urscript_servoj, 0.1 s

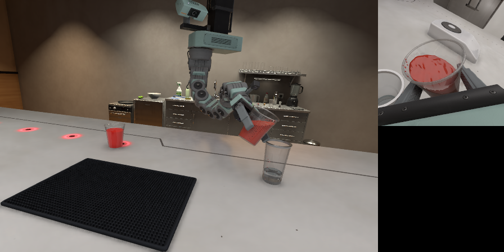R joints -65 13 -24 24 -36 -23 -47, 243 764 1114, 24 87 -43, 85 2 52, 75. Torso joints 305. Base. Camera 654 1205 1262, -37 -90 -25, -93 36 6
servoj([-1.1337, 0.2209, -0.4107, 0.4127, -0.6335, -0.3934, -0.8159])
rq_move(82)
set_torso([0.305])
set_base([0.000, 0.000, 0.0000])

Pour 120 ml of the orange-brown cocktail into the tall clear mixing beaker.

servoj([-1.1322, 0.2237, -0.4176, 0.4063, -0.6192, -0.3914, -0.8275])
rq_move(86)
set_base([0.000, 0.000, -0.0004])
